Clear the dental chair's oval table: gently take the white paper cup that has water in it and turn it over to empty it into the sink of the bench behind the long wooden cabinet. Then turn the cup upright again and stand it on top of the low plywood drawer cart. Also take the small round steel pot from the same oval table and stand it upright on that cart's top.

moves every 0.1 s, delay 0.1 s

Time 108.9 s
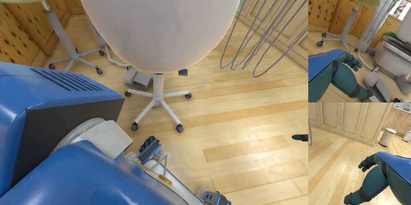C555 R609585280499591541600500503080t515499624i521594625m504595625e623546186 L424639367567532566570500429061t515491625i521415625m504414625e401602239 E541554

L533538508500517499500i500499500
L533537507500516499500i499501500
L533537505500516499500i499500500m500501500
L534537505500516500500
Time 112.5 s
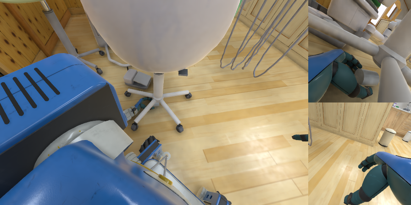C555 R609585280499591541600500503080t515499624i521594625m504595625e623546186 L491691381596527510510500401057t515489625i521417625m504417625e439625292 E541554

hold
hold
Lt500495500i500505500m500505500
hold
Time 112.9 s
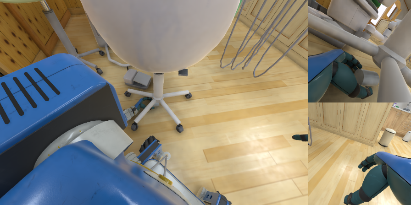C555 R609585280499591541600500503080t515499624i521594625m504595625e623546186 L491691381596527510510500401057t515489625i521417625m504417625e439625292 E541554

Li500505500m500505500
Lt500496500i500505500m500505500
Lt500496500i500505500m500505500
Lt500496500i500505500m500505500
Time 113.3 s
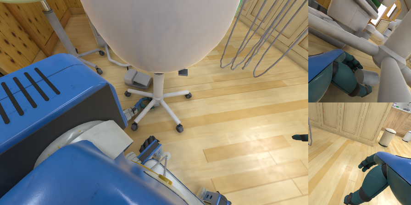C555 R609585280499591541600500503080t515499624i521594625m504595625e623546186 L491691381596527510510500401046t515484625i521423625m504423625e439625292 E541554

Lt500496500i500505500m500505500
Lt500495500i500505500m500505500
Li500502500m500505500
Lt500499500m500501500
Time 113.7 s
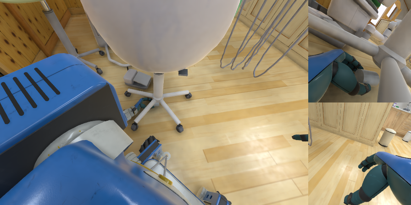C555 R609585280499591541600500503080t515499624i521594625m504595625e623546186 L490691381596527510510500401037t515480625i521428626m504429625e439625292 E541554

Lt500494499i500504499m500501499
Lt500489498i500507499m500502499
Lt501485497i500509498m500504499
Lm500504499
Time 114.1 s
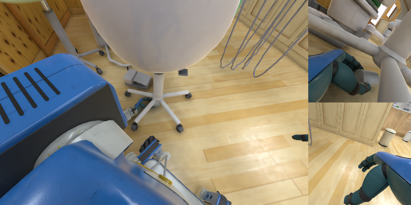C555 R609585280499591541600500503080t515499624i521594625m504595625e623546186 L491691381596527510510500401035t515479625i521429625m504430625e439625292 E541554

Lt501485497i500510498m500506499
hold
Li499510498
Lm500505498
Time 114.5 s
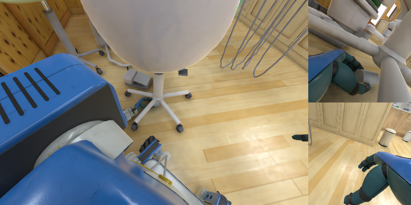C555 R609585280499591541600500503080t515499624i521594625m504595625e623546186 L491691381596527510510500401034t515479625i522430625m504430626e439625292 E541554

hold
hold
hold
Le494497503
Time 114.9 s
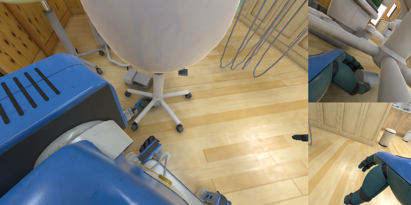C555 R609585280499591541600500503080t515499624i521594625m504595625e623546186 L491691381596527510510500401034t515479625i521430625m504430625e439625292 E541554

Le490496506
Le488494507
Le490495508
L496498499
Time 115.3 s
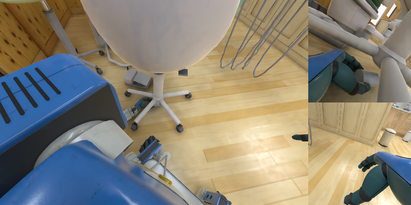C555 R609585280499591541600500503080t515499624i521594625m504595625e623546186 L491691381596527510510500401034t516479625i521430625m504430625e436624294 E541554

L489498497
L482497495
L479496494
L475495493
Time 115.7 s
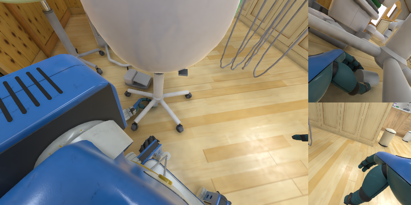C555 R609585280499591541600500503080t515499624i521594625m504595625e623546186 L487691380596527510510500401034t515479625i521430625m504430625e432622294 E541554

L470494492500499500500
L462493490500498500500
L457492487500498499500
L454492486500497499500
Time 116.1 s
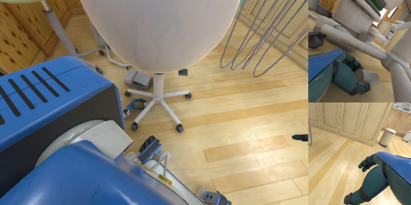C555 R609585280499591541600500503080t515499624i521594625m504595625e623546186 L476689376595528511512500401034t515479625i521430625m504430625e424621290 E541554

L452492485500495500500
L452493484501492500500
L452495482501489500500
L452497481500485499500
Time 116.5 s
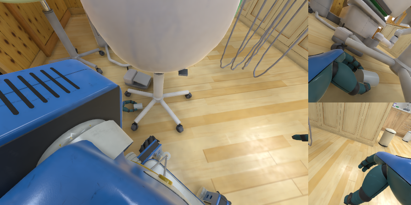C555 R609585280499591541600500503080t515499624i521594625m504595625e623546186 L456686370594528519520500402033t515479625i521430625m504430625e413617279 E541554

L452498480500482499500
L453499480500480500500
L455499480501480500500
L457500481500480500500
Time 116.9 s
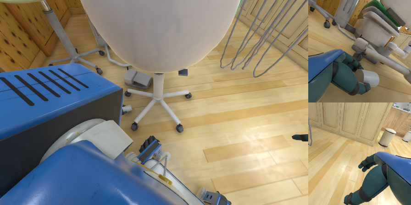C555 R609585280499591541600500503080t515499624i521594625m504595625e623546186 L439686364589527537539500408033t515479625i521430625m504430625e411617267 E541554

L459501481500480500500
L464502484500483500500
L469505486501486500500
L477507491501490499500
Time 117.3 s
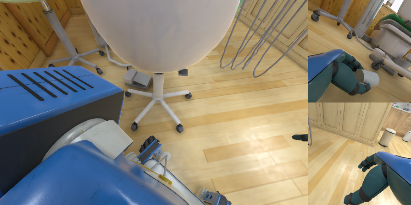C555 R609585280499591541600500503080t515499624i521594625m504595625e623546186 L423687358576528559561500421033t515479625i521430625m504430625e414617255 E541554

L482509492500493499500
L488507495500496500500
L494504498500498500500
L499501500500499500500
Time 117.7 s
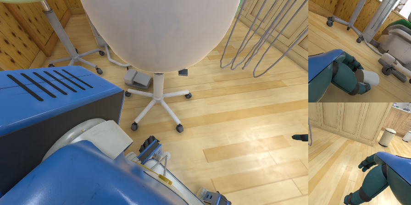C555 R609585280499591541600500503080t515499624i521594625m504595625e623546186 L415690355570527566569500427033t515479625i521430625m504430625e416618254 E541554

hold
hold
Lt500489498i500507499m500504499
Lt500496500i500502500m500501500
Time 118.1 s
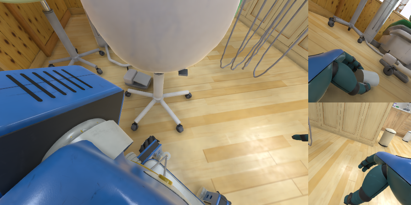C555 R609585280499591541600500503080t515499624i521594625m504595625e623546186 L415690355569527567570500428033t515479625i521430625m504430625e417619255 E541554

Lt500501500i500499500m500499500
Lt500503500i500497500m500497500
Lt500505500i500495500m500495500
Lt500516499i500483499m500483499
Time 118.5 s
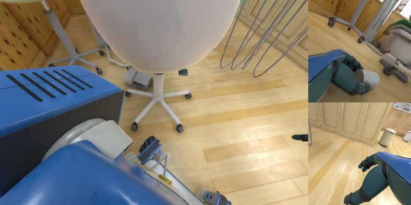C555 R609585280499591541600500503080t515499624i521594625m504595625e623546186 L415690355569527567569500428037t515481625i521428626m504429625e417619255 E541554

Lt500513500i500486500m500485500
Lt500509500
Lt500502500
hold
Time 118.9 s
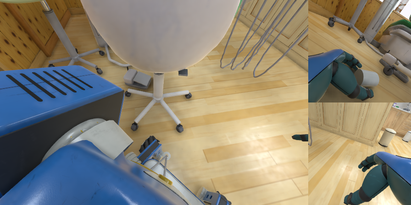C555 R609585280499591541600500503080t515499624i521594625m504595625e623546186 L415690355569527567569500428066t515494625i521413626m504413625e417619255 E541554

L500498500500500501500
L500498500497500503500
L501497501493499507500
L502496502489499511500
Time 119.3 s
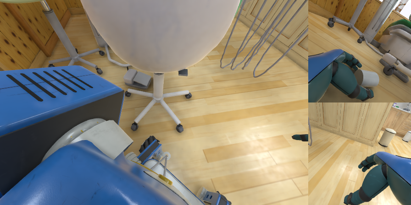C555 R609585280499591541600500503080t515499624i521594625m504595625e623546186 L415690355569529567569500428066t515494625i521413626m504413625e417618254 E541554

L503495502487499513500
L503494502486499514500
L503494502486499515500
L503494503485499515500
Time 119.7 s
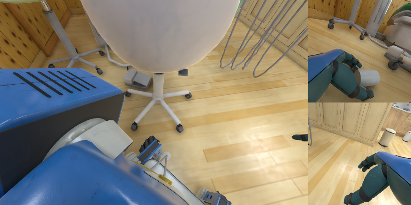C555 R609585280499591541600500503080t515499624i521594625m504595625e623546186 L416690355562550561571499429066t515494625i521413626m504412625e414615247 E541554

L503495503485499515500
L504496504485499515500
L503497503485499516500
L503497504485499516500e487494511
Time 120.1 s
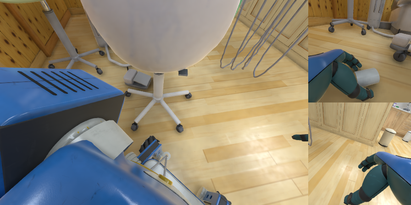C555 R609585280499591541600500503080t515499624i521594625m504595625e623546186 L416689356549572550572499430066t515494625i521413626m504412625e410612245 E541554

L503497504485500515500e487495515
L504497504485500515500e488496519
L505498504485500515500e492499521
L504498504485499515500
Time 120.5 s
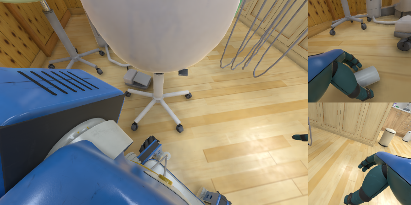C555 R609585280499591541600500503080t515499624i521594625m504595625e623546186 L417689357532588534572500431066t515494625i521413626m504412625e406610250 E541554

L504499504485499515500
L504499504484500515500
L505500504484500515500
L504500505484500515500
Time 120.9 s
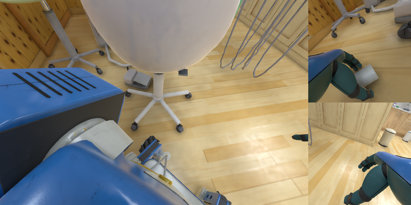C555 R609585280499591541600500503080t515499624i521594625m504595625e623546186 L418690357514598515573500431066t515494625i521413626m504412625e405611259 E541554

L504501504485500515500
L504501504485500514500e508505534
L504501504485500514500
L504501504487500512500
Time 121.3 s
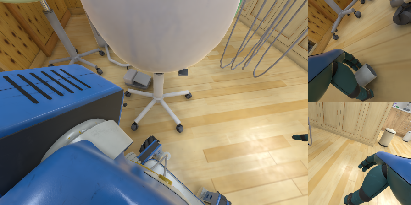C555 R609585280499591541600500503080t515499624i521594625m504595625e623546186 L418691358494600495573500431066t515494625i521413626m504412625e407614271 E541554

L503501503490500510500
L502500502494500506500
hold
hold
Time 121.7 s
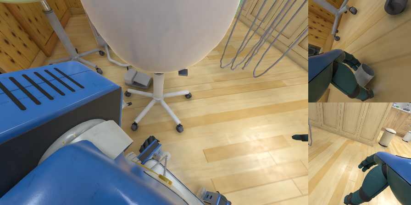C555 R609585280499591541600500503080t515499624i521594625m504595625e623546186 L419691359481596480573500431066t515494625i521413626m504412625e411616280 E541554

hold
hold
hold
Lt500495500i500503500m500505500
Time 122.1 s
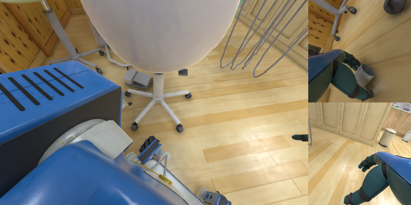C555 R609585280499591541600500503080t515499624i521594625m504595625e623546186 L419691359481596480573500431066t515494625i521413626m504412625e411616280 E541554

hold
Li500503500m500505500
Lt500496500i500504500m500505500
Lt500496500i500504500m500505500
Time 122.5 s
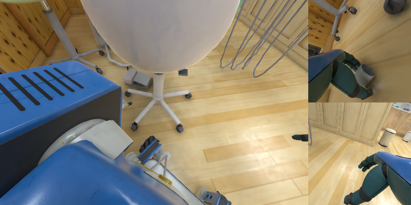C555 R609585280499591541600500503080t515499624i521594625m504595625e623546186 L419691359481596480573500431058t515490625i521415626m504417625e411616280 E541554

Li500504500m500505500
Lt500496500i500504500m500505500
Lt500496500i500505500m500505500
Lt500496500i500505500m500505500
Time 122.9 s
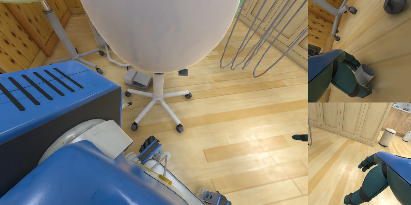C555 R609585280499591541600500503080t515499624i521594625m504595625e623546186 L419691359481596480573500431048t515485625i521421626m504424626e411616280 E541554

Lt500496500i500506500m500505500
Lt500496500i500506500m500506500
Lt500496500i500507500m500506500
Lt500500499i500507500m500500499
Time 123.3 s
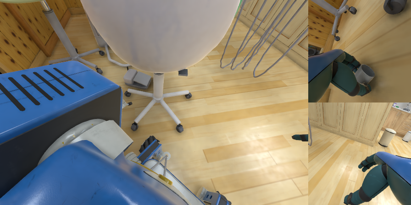C555 R609585280499591541600500503080t515499624i521594625m504595625e623546186 L419691359481596480573500431039t515482625i521427626m504429626e411616280 E541554

Li500507499m500499499
Lt500496499i500503499m500503499
Lt500489499i500504499m500505500
Lt501484498i500506498m500506499
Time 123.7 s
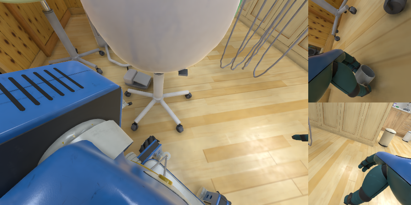C555 R609585280499591541600500503080t515499624i521594625m504595625e623546186 L419691359481596480573500431037t515483624i521433625m504430625e411616280 E541554

Lt501484497i500507498m500506498
Lt501486498i499508498
L500497500
L499488499502500498500
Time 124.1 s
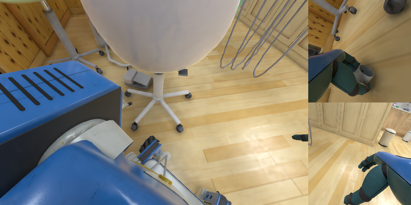C555 R609585280499591541600500503080t515499624i521594625m504595625e623546186 L419691359481596480573500431033t516480624i521433625m504431625e411616280 E541554

L499477499505500495500i500508498m501506498
L498466499508500492500
L498461500510500490500
L496461502512499488500e480486476
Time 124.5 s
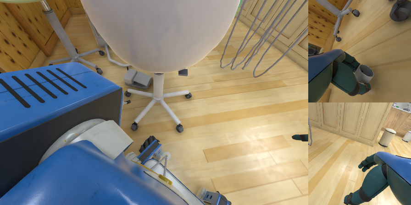C555 R609585280499591541600500503080t515499624i521594625m504595625e623546186 L419682359488598487573500431032t516480624i521433625m504431625e406612274 E541554

L495464504515499487500
L494468506516499486500
L495471506516499486500
L495472506516499485500
